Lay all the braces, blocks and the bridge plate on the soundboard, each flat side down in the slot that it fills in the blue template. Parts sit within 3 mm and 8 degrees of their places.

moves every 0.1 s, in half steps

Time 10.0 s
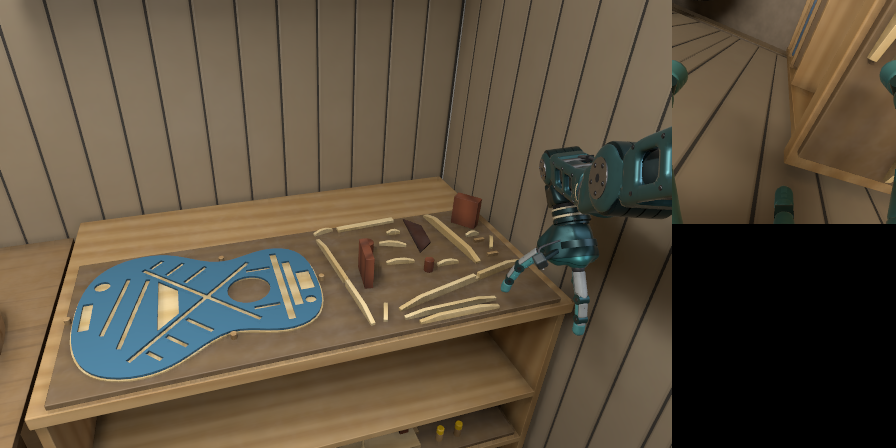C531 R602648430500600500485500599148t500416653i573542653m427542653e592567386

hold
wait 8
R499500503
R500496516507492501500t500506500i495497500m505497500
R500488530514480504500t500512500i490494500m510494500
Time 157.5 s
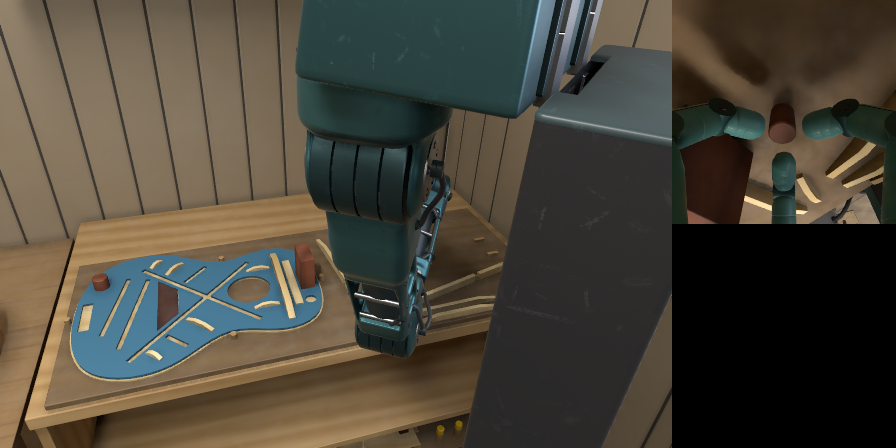C531 R533657459500600500543500410031t500476636i520512636m480512636e520625387

R498520501
R500512500
R500506500
hold
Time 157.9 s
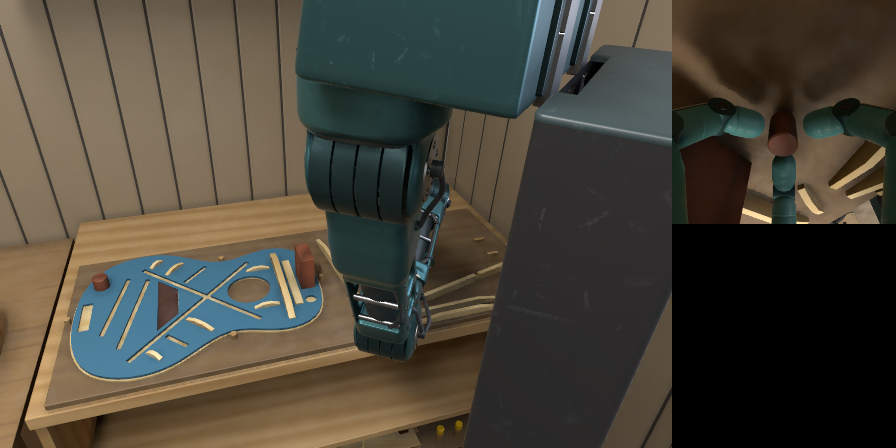C531 R533660460500600500543500410032t500475637i521512637m479512637e520626385

hold
R500500500t500503500i497499500m502499500
Rt500505500i496497500m504497500
hold
Rt500504500i495497500m504497500
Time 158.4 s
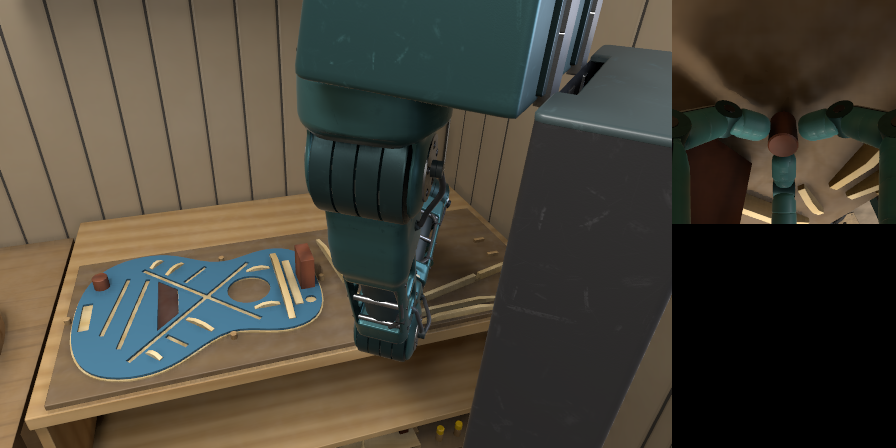C531 R533660460500600500543500410023t500480637i517510637m483510637e520626385

Rt500504500i495497500m504497500
Ri495497500m504497500
Ri499500500m502499500
Rt500501497i497498497m503498497
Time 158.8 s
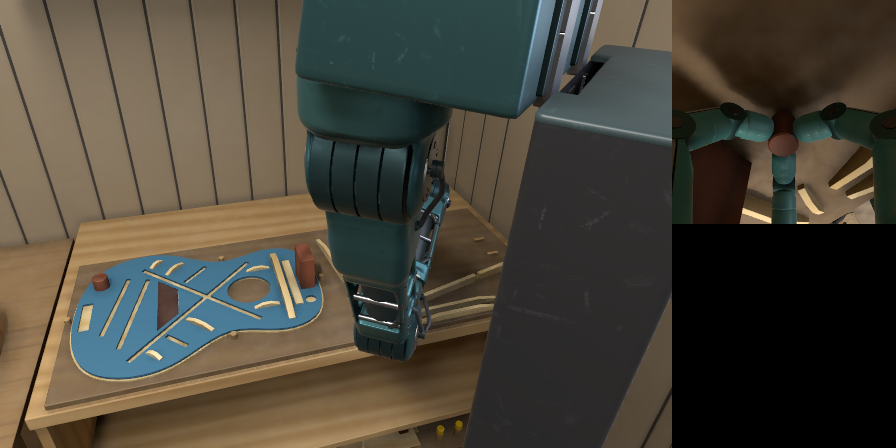C531 R533660460500600500543500410018t500482638i515508637m485509637e520626385

Rt500504496i493496495m506496495
Rt500506495i491495493m509495493
Rt500505497m508495495
hold
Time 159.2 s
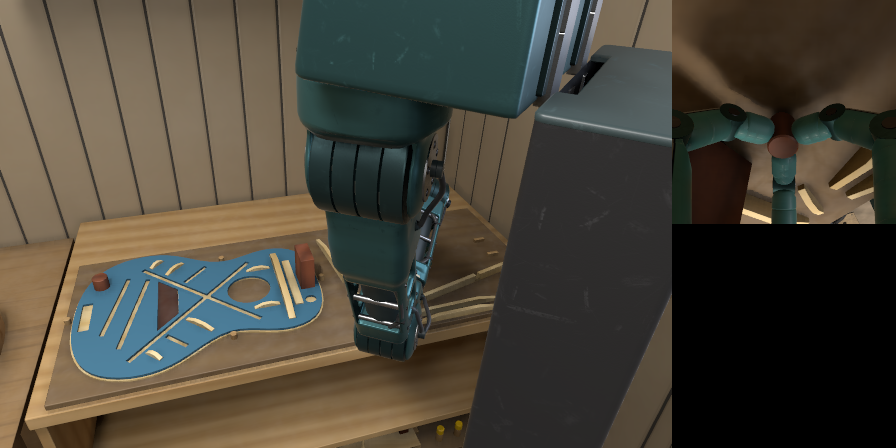C531 R533660460500600500543500410016t500483635i513508636m486508636e520626385

Ri493496495
R500496500
R500492500
R500486500
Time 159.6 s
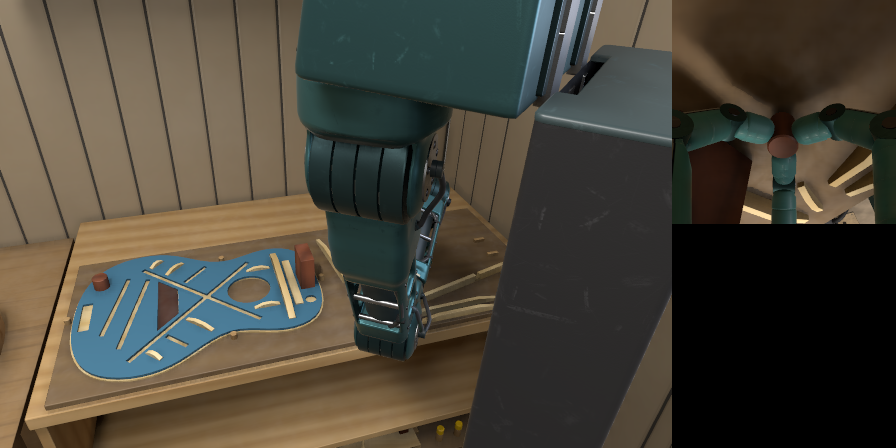C531 R533659460500600500543500410016t500483636i513508636m486508636e520626386

R500482500
R500476500
R500474500
R500482500
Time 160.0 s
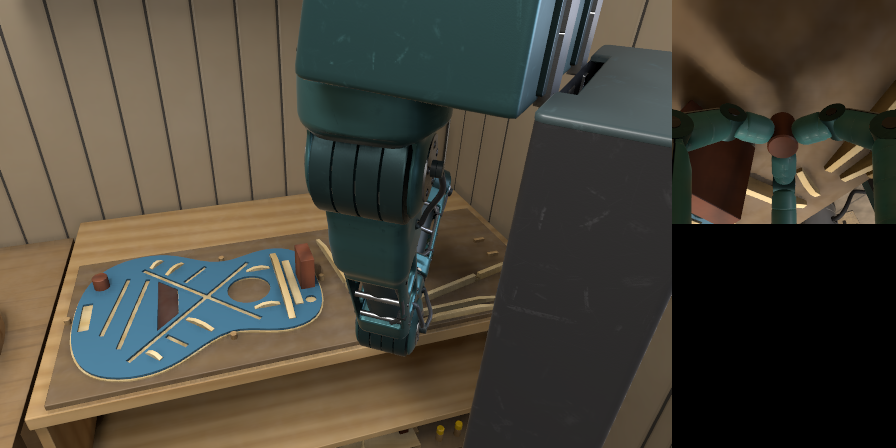C531 R533655460500600500543500410016t500483636i513508636m486508636e520625387

hold
hold
hold
R498482492
R496460480503500501500
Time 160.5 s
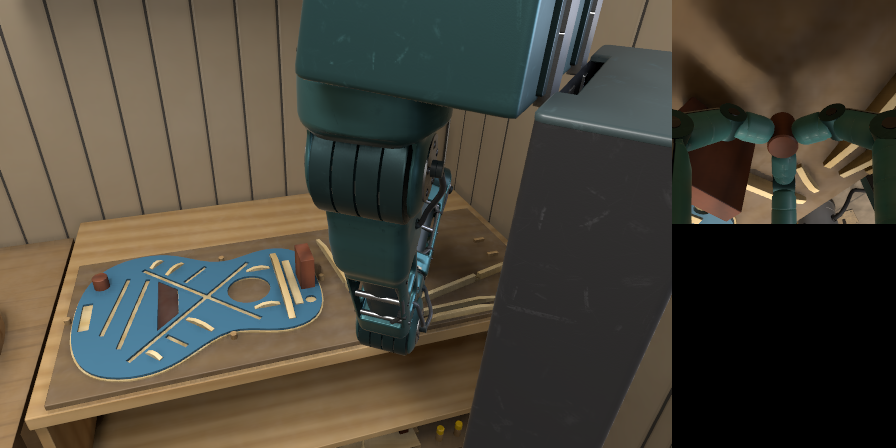C531 R533652459500600500543500410016t500483636i513508636m486508636e520625388

R488444461505496497500
R476438445506488494500
R452450438507466492500
R428470440503442489500
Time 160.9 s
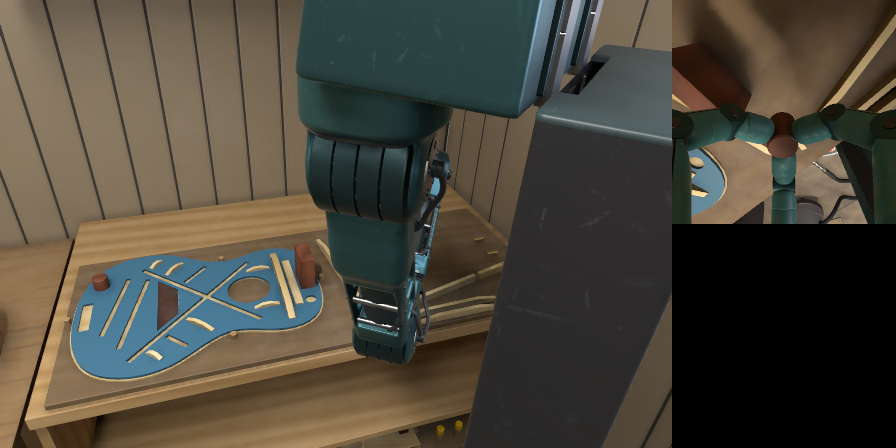C531 R527640449504600506554503416016t500483636i513508636m486508636e518627383

R412496453500428491500
R404518467497424495500
R395536480496432500500
R392548491491448505500
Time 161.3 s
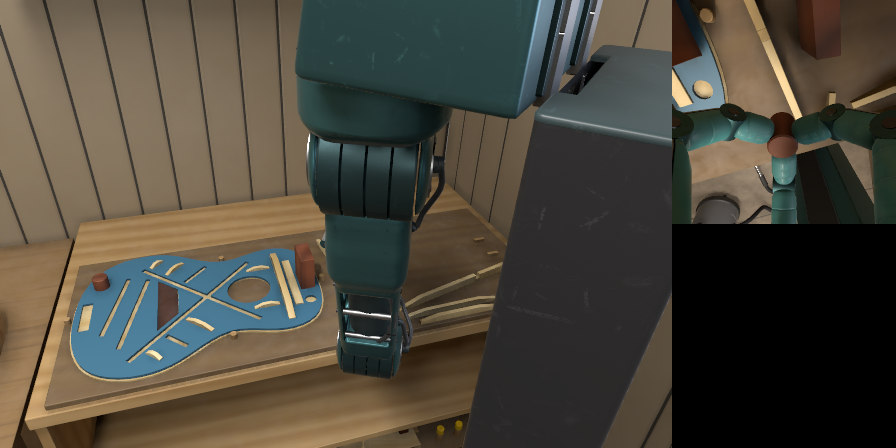C531 R507643441505600508589499454016t500483636i513508636m486508636e512629379

R403552506487474505500i493495495m507495495
R419552515487498505500
R449546515490508503500
R475538509494508501500
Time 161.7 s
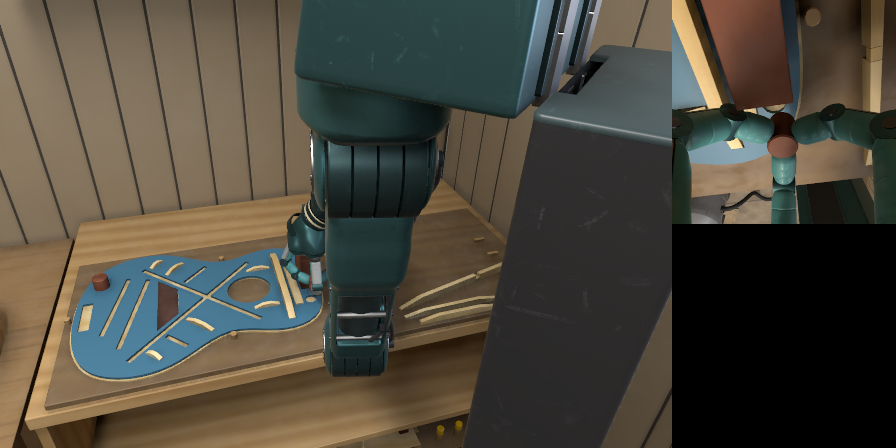C531 R490654443503600499592497462016t500483636i513508636m486508636e507629379

R491522505
R498508501501502502500t500504498i493494495m507495495
Ri493494495m507495495
Ri493494495m507495495
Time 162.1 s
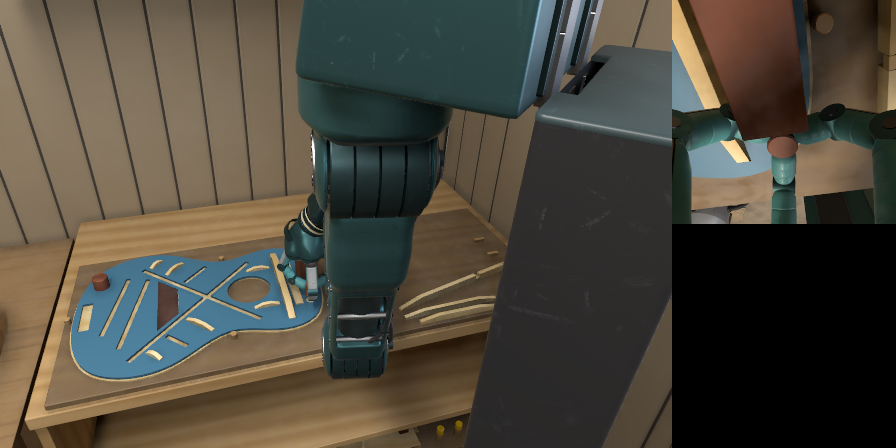C531 R489656443502600499592498460016t500483636i513508636m486508636e507629378

R500500500i493494495m507495495
R500502500498500501500i493494495m507495495
R500502500497500502500i493494495m507495495
R501504502497500502500i493494495m507494495
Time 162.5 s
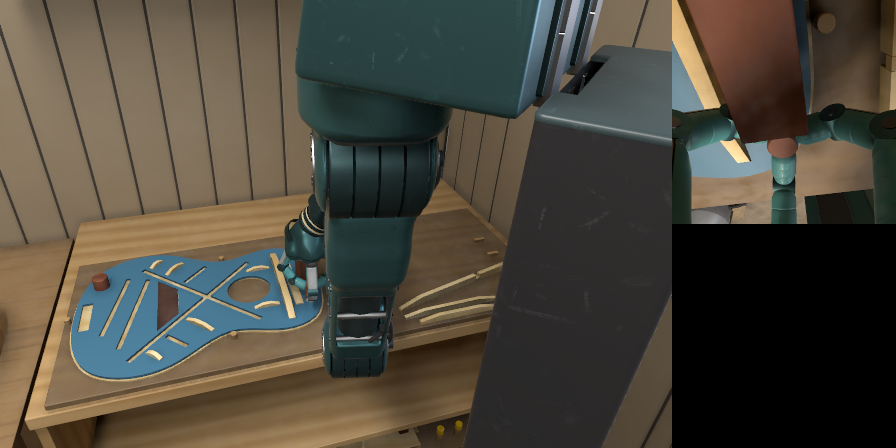C531 R489657443501600497592498460016t500483636i513508636m486508636e507629379

R501508502i493494495m507494495
R500508500i493494495m507494495
R500510500i493494495m507494495
R500510500i493494495m507494495
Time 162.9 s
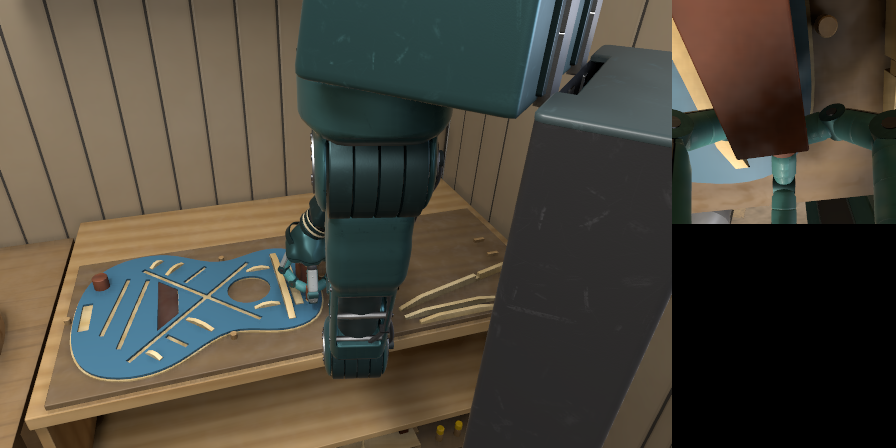C531 R489659443501600497592498460016t500483636i513508636m486508636e507629379

R500510500i493494494m507494494
Ri493494494m507494494
Ri493494494m507494494
R500500500i493494495m507494495
Ri493494495m507494495
Rt500503499i495495496m505496496
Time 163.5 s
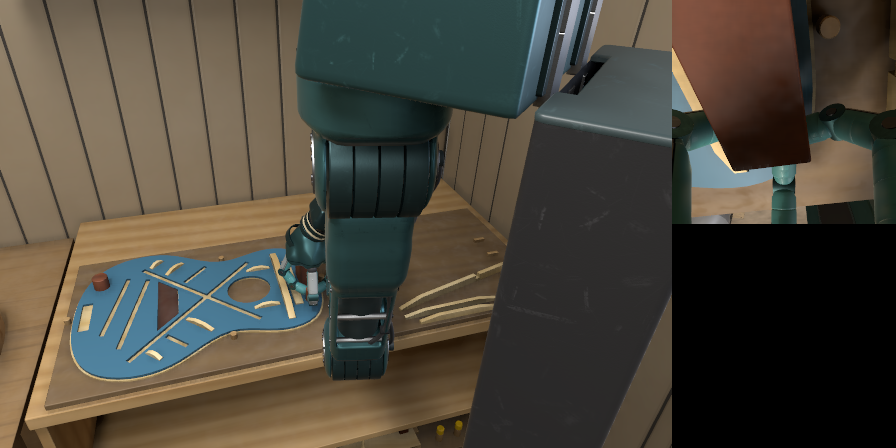C531 R489660443501600497592498460016t500483636i513508636m486508636e507629378

Rt500501500i498498499m502498499
Rt500499500i501500500m499500500
Rt500499500i501501500
Rt500498500i502501500m498501500
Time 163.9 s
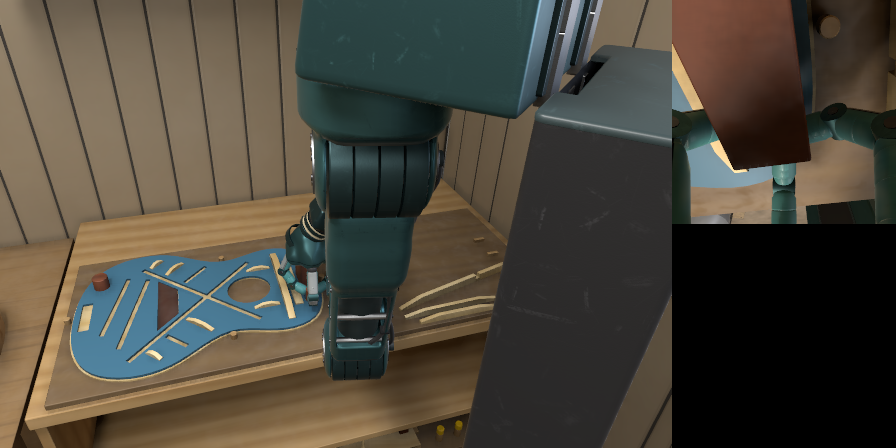C531 R489660443501600497592498460018t500482636i514508636m485509636e507629378

Rt500498500i502501500
Rt500496500i503502500m497502500
Ri504502500m497502500
Rt500498500
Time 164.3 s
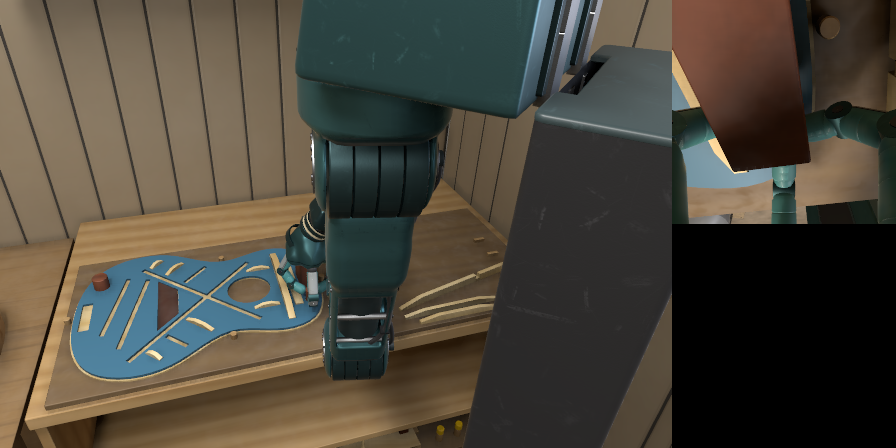C531 R489660443501600497592498460025t500478636i518510636m482510636e507629378

Rm498501500
R500498500
R500484500
R503470498500498500500
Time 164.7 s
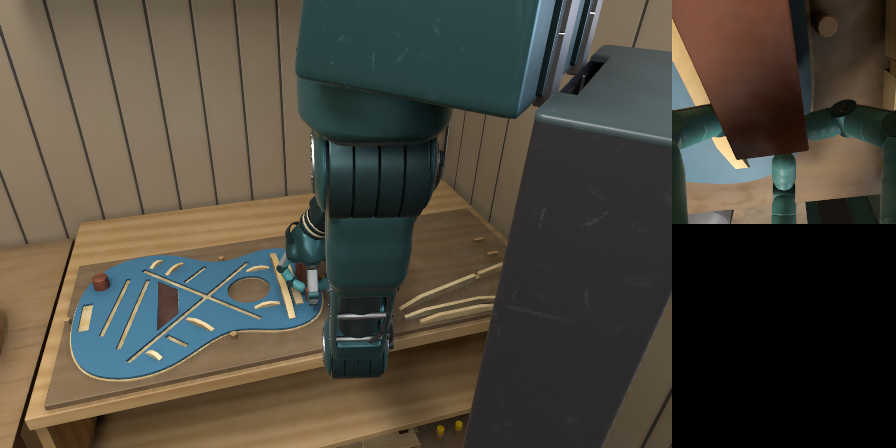C531 R489658443501600497592498460029t500477636i519511636m480511636e507629379

R518456492504494503500
R540448485509490504500
R574446482514498504500
R604450481514512501500
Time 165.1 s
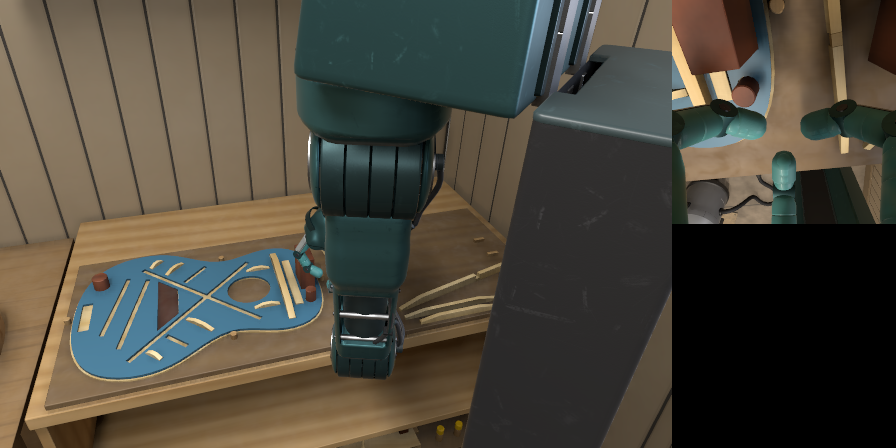C531 R501647440498600505592504462029t500477636i519511636m480511636e510629379

R620460493511528499500
R627472507503540498500
R631486519498548497500
R634500527495550498500
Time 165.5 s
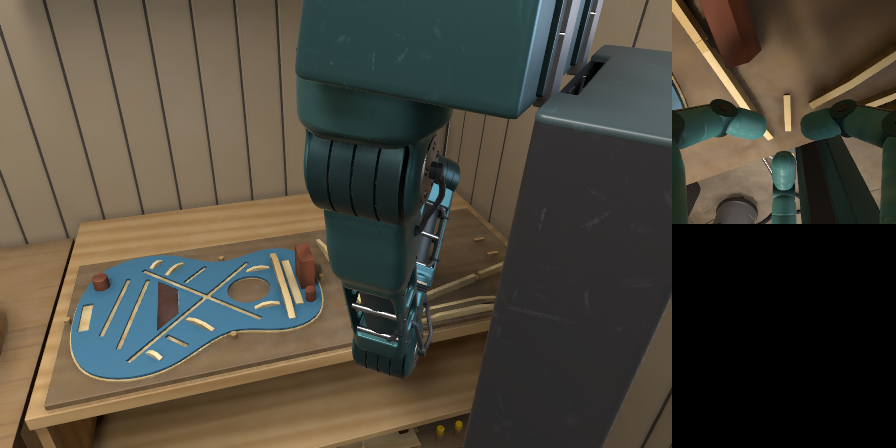C531 R528641442501600508577504436029t500477636i519511636m480511636e519628380

R633512534493548499500
R629520538491544500500
R615526539491536500500
R598530533494528501500
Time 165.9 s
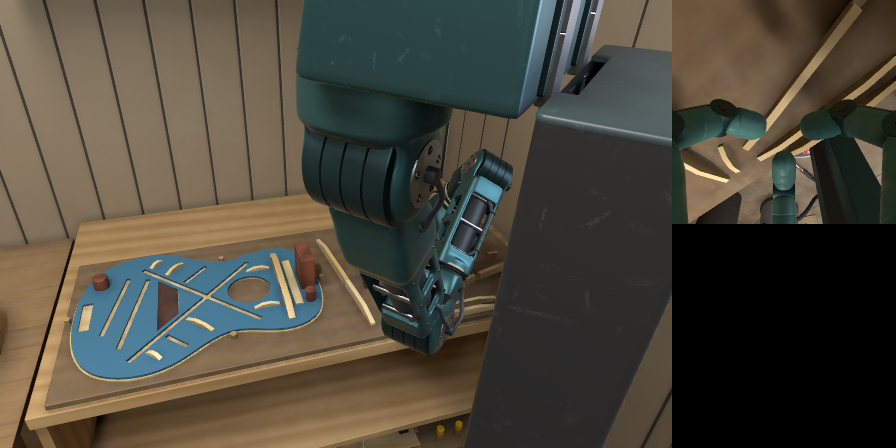C531 R555646449500600501555501417029t500477636i519511636m480511636e530623387

R568528524498518501500
R540522514500508500500
R517512506
R504504503
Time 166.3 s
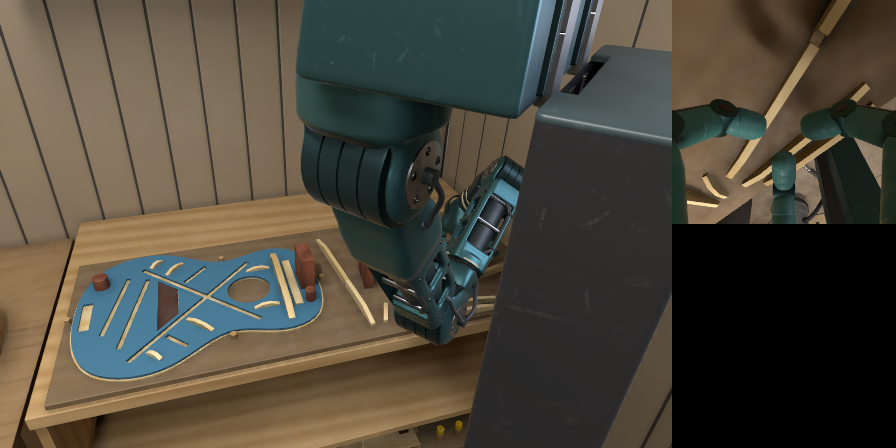C531 R562650452500600500550500413029t500477636i519511636m480511636e535620389

R498502501499500498500
hold
hold
R499508498
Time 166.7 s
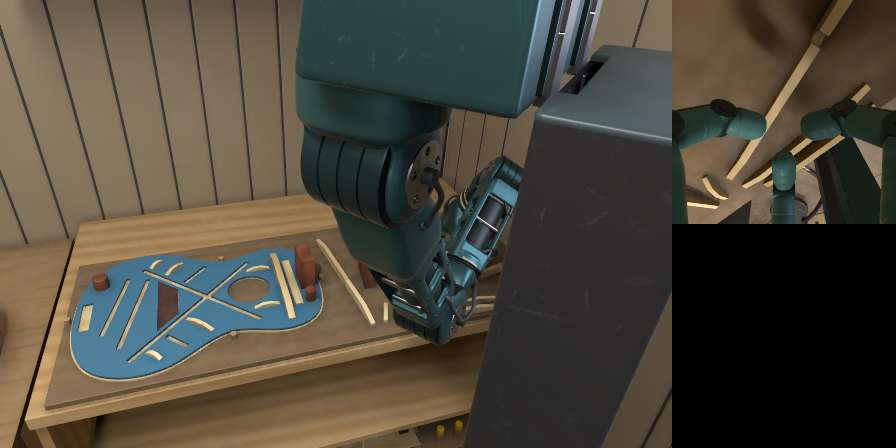C531 R562650452500600500550500413029t500477636i519511636m480511636e535620389

R499518498
R499530498
R497536499
R499540498
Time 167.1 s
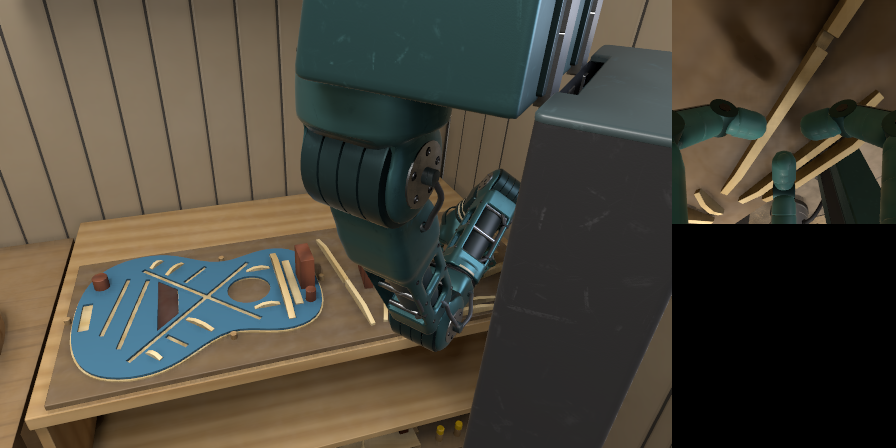C531 R562657452500600500550500413029t500477636i519511636m480511636e533621387

R500536500
R500528500
R500518500
R500508500
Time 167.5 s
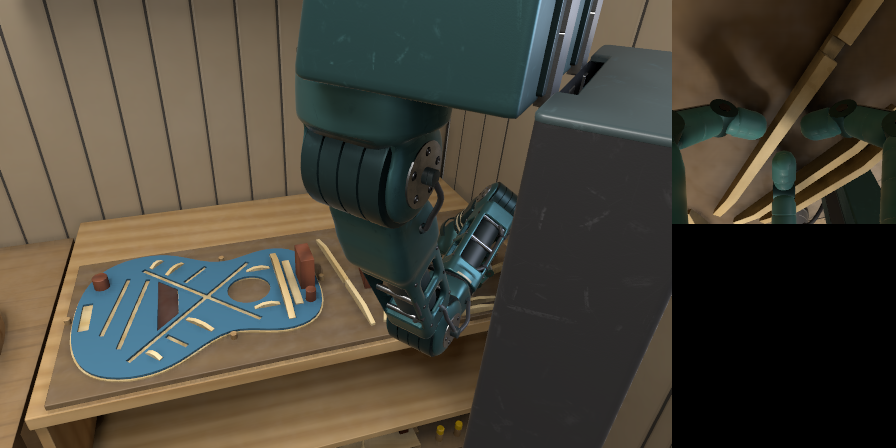C531 R562662452500600500550500414029t500477636i519511636m480511636e532622386

hold
hold
Rt500503500i498499500m502499500
Rt500506500i496498500m504498500
hold
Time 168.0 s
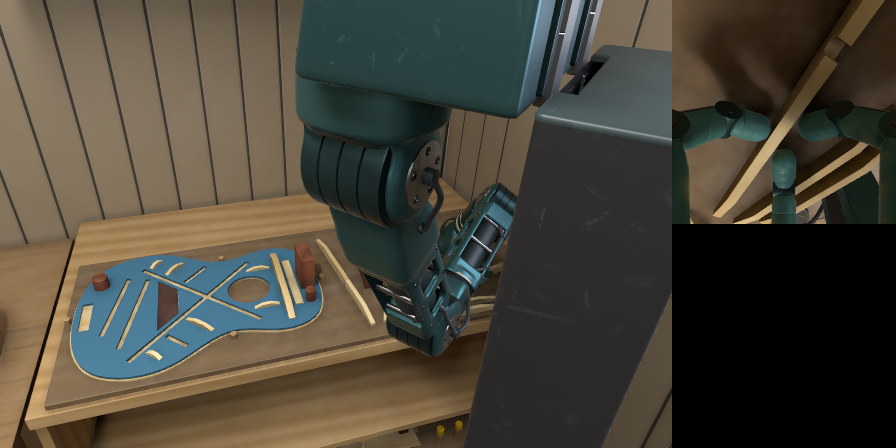C531 R562662452500600500550500413022t500481636i517510636m483510636e532623386

Rt500504500i496498500m504498500
Rt500503500i496498500m504498500
Rt500503500i496498500m504498500
Rt500501500i496498500m504498500
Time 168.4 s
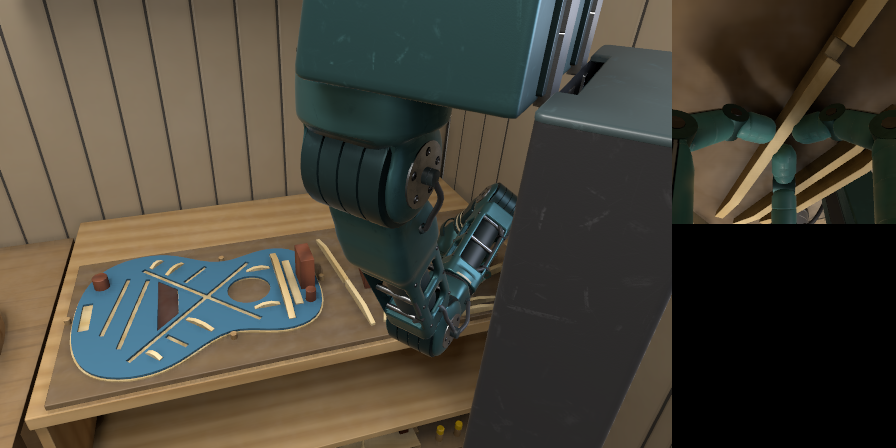C531 R562662452500600500550500413014t500484637i513508636m487508636e532623386

Rt500499500i501500500m504498500
Rm504497500
Ri501501500m505497500
Rt500501499i499499499m501500499
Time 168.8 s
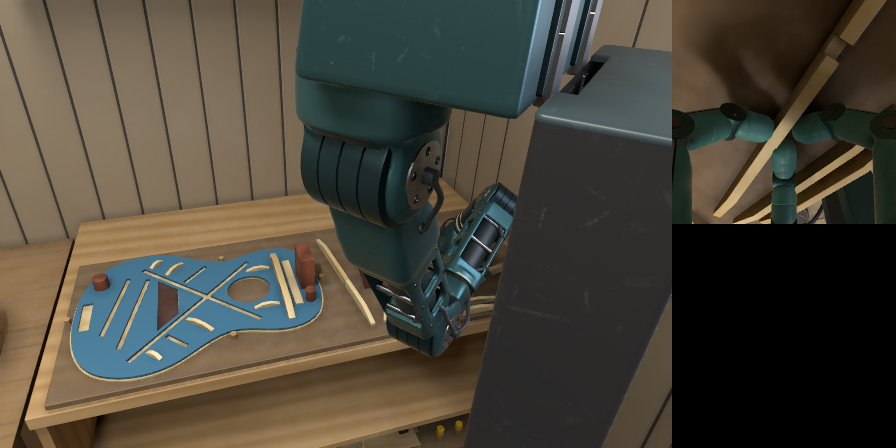C531 R562662452500600500550500413013t500482637i514508636m490506637e532623386

Rt500505497i495497497m503498496
Rt500508495i491495494m507496493
R500496500t500509495i490494494m509495493
R500492500i493496495
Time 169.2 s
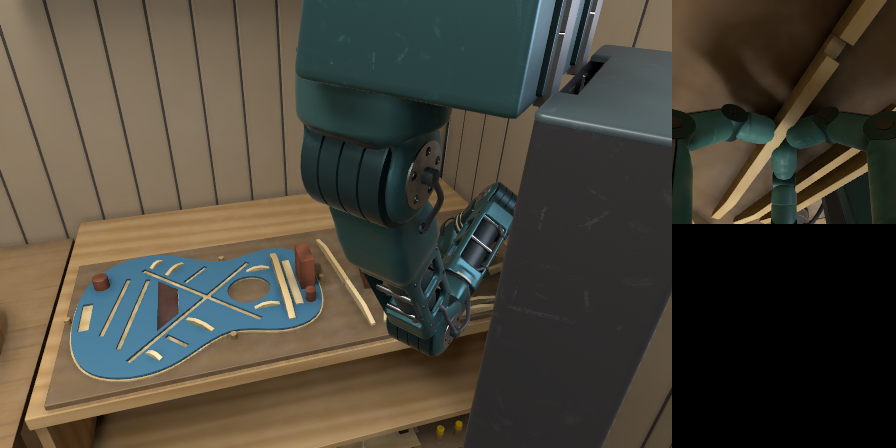C531 R562662452500600500550500413008t500484636i509505634m491505635e532622386

R500486500
R500480500t500508495i495497496m507495494
R500474500
R500474500
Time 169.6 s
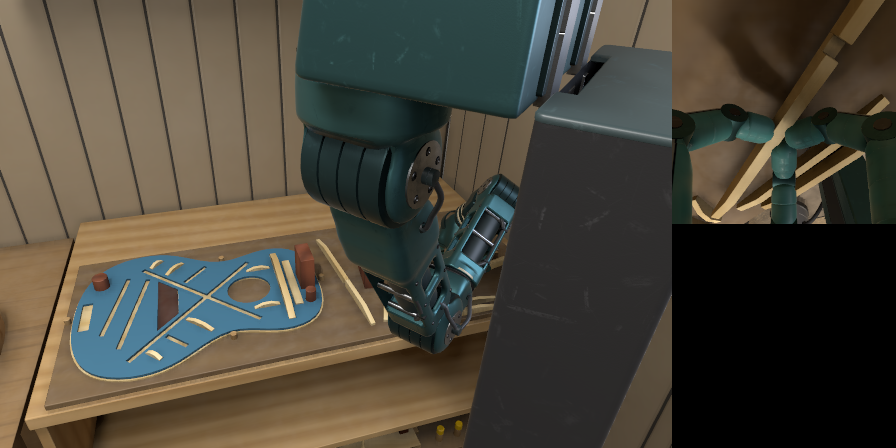C531 R562657452500600500550500413008t500483636i509505634m492505635e533622387

R500482500
Ri496497497m506495495
Ri496497497m506495495
Ri496497497m506494495
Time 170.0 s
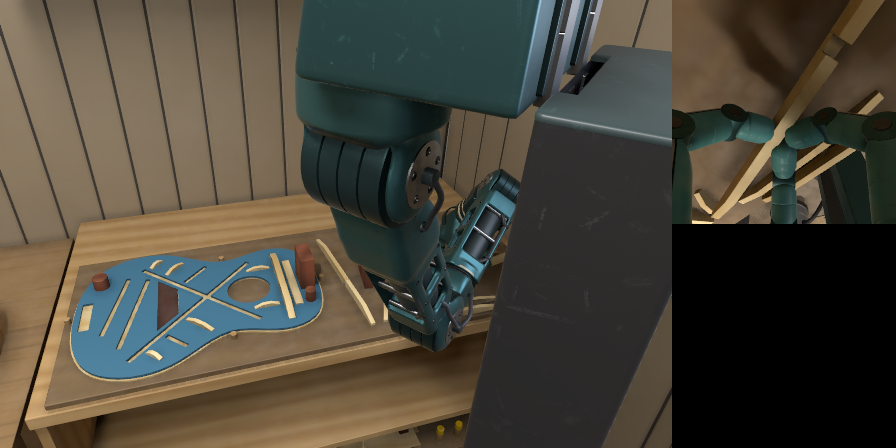C531 R562656452500600500550500413008t500483636i509505634m492505635e533622387

R497496499i496496497m506494495
R482482496t500509494i496496496m506494494
R459466493500496500500i496496496m506494494
R424458487500490500500i497496496m505494494
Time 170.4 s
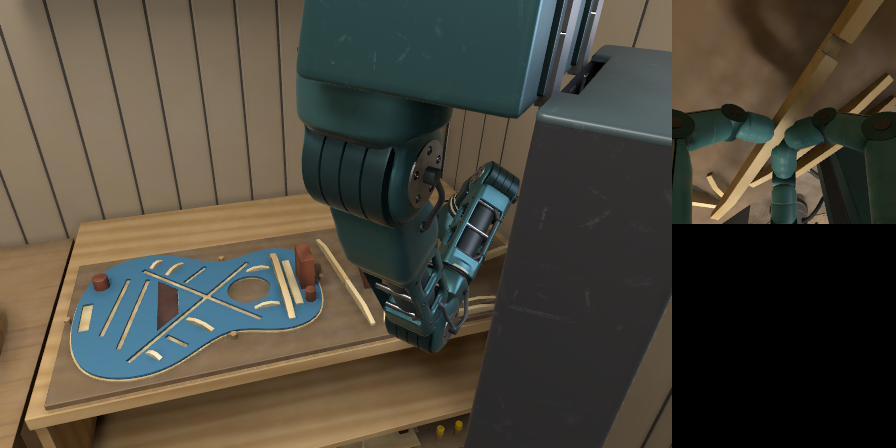C531 R556651451500600500552500415007t500483636i508505634m492505635e532622387

R394458481500488500500i497496497m505494495
R375464478497486499500i497496497m505494495
R366468476497484499500i497496497m505494495
R360474475498482501500i497496497m504493495
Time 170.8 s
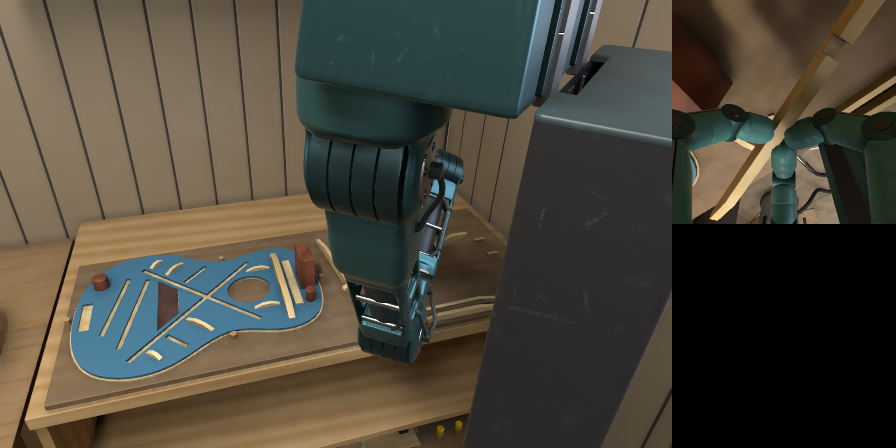C531 R528643446502600500561499421007t500484636i508505634m492505635e521626384

R360478475498482501500i498496497m504493495
R361482476498484501500i498496497m504493495
R364484477498484501500i498496497m504493495
R366490476498484501500i498496498m504493495
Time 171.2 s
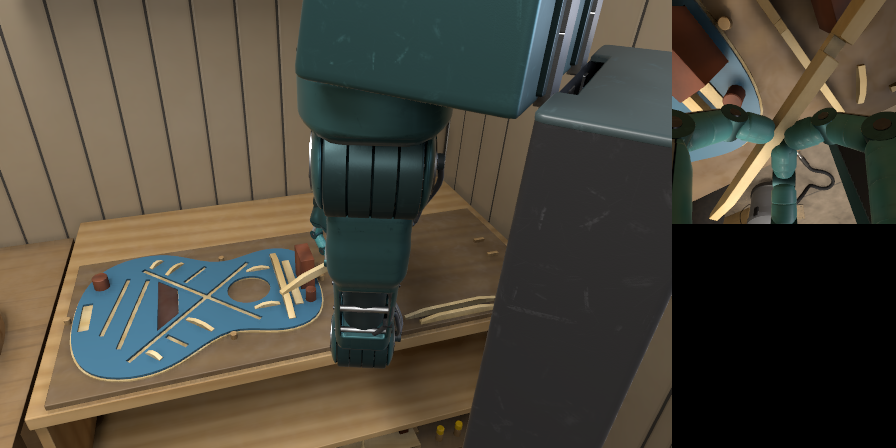C531 R498639441502600499571498429007t500484636i508505634m492505635e510628382

R367496478498484501500i498496498m504493495
R364500477498484501500i498496498m504493495
R364502477500484500500t500509494i498496498m504493496
R364506477500484500500i498496498m504493496
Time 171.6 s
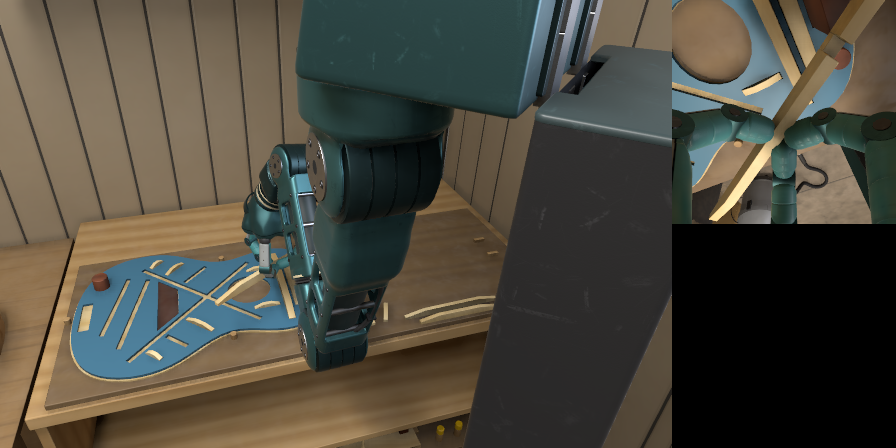C531 R473639436504600498578496437007t500483636i508505634m492505635e499627382

R364510477498484501500i499496498m503493496
R364520477498482501500i499496498m503493495
R365532479501482502500i499496498m503493495
R385548482501486502500i499496498m503492495
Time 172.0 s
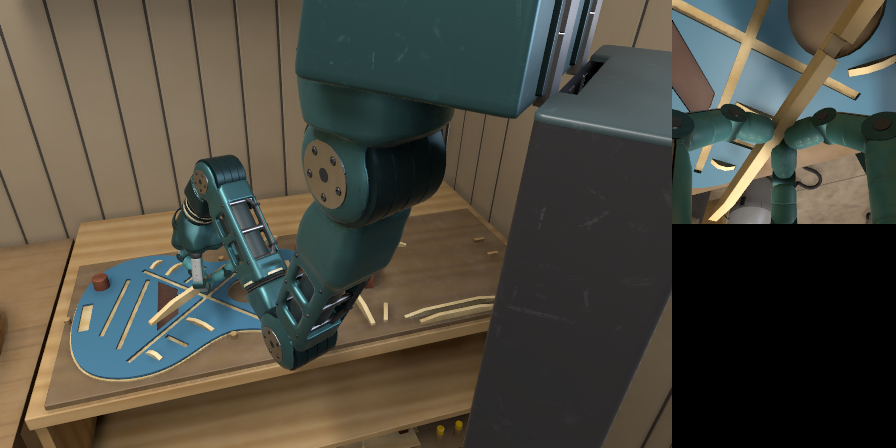C531 R440645431505600498586495449007t500483636i508505634m492505635e487625382

R409560484501490502500i499496498m503492495
R447562491501494502500i499496498m503492495
R477552496t500510493i500496498m503492495
R496532500i500496498m503492495
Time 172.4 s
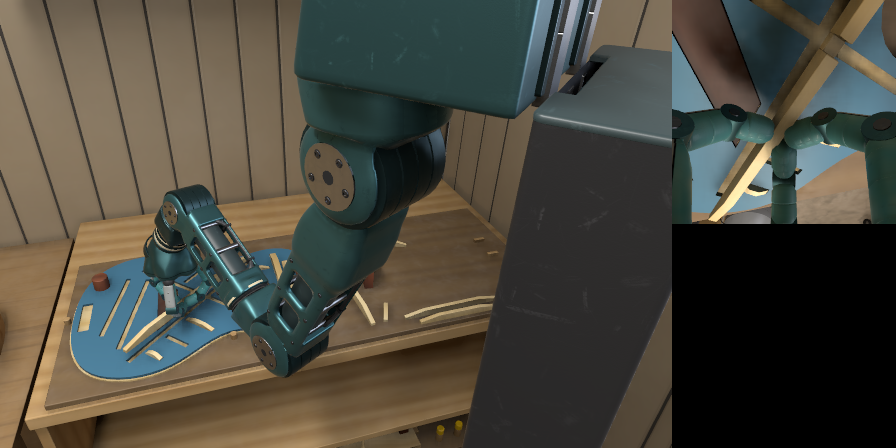C531 R429656429505600498588495452007t500483636i509505634m492505635e484625379

Ri500496499m503492496
Ri500495499m503492496
Ri500495499m503492496
Ri500495499m503492496
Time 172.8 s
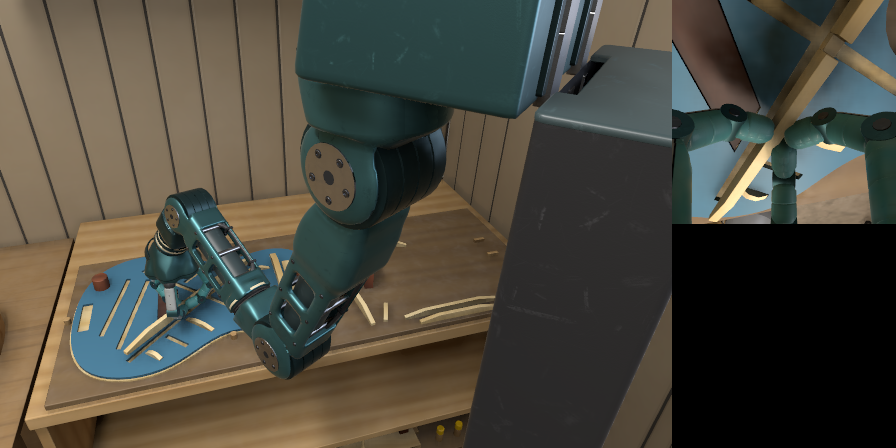C531 R429657429504600499588496452007t500483636i509505634m492505635e485625378

R500500500502498499500i500495499m503492496
R500502500i500495499m503493496
R500504500501498497500i500495499m503493496
R500506500i501495499m503493496
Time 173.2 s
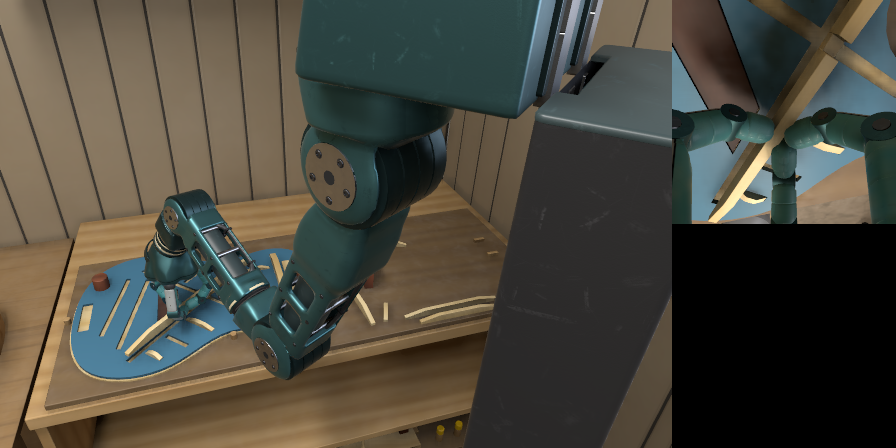C531 R430658429506600499588495453007t500483636i508505635m492505635e485625378

R498508501502500499500i501495499m503493496
R498510501i501495499m503493496
R499510498i501495499m503493496
R499510498i501495499m503493496
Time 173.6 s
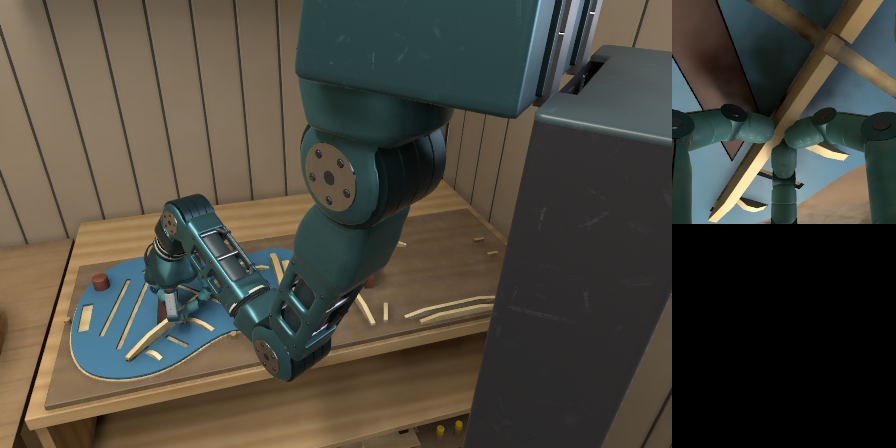C531 R429660429506600500588495453007t500483636i509505635m492505635e485626378

R500508500i501494499m503493496
R500508500i501495499m503493496
Ri501495499m503493496
Ri501494499m503493496
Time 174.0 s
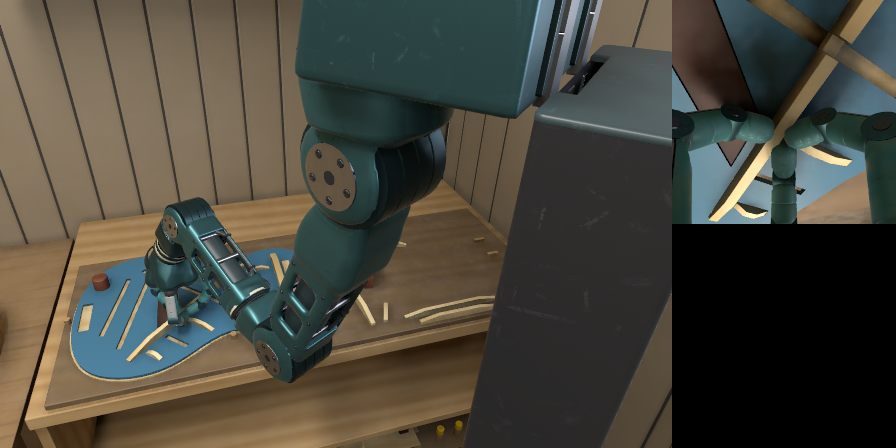C531 R429661429506600500588495453007t500483636i509505635m492505635e485626377

Ri501494499m503493496
Ri501494499m503493496
Rt500508494i500497499m503495497
Rt500503498i500499500m501498499
Rt500499500i501500500m499500500
Rt500499500i501501500m499501500
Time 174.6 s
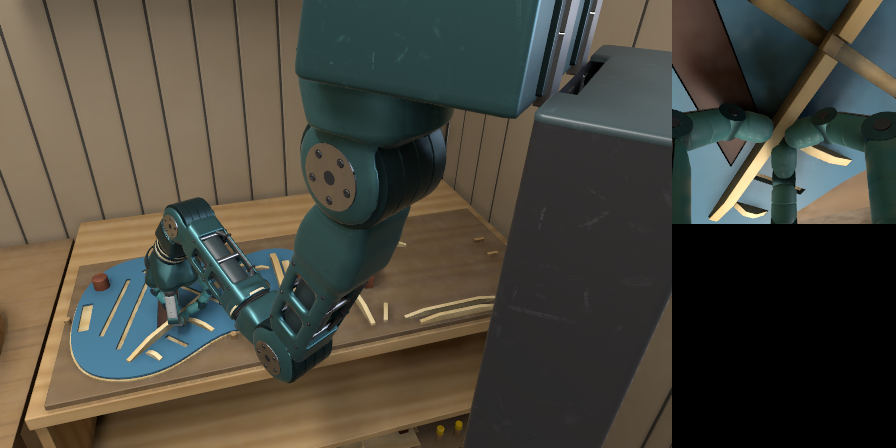C531 R429661429506600500588495453008t500482636i509505635m492505635e485626377

Rt500498500i502501500m498501500
Rt500498500i503502500m497502500
Rt500494500i507504500m493504500
Rt500496500i507504501m492505501
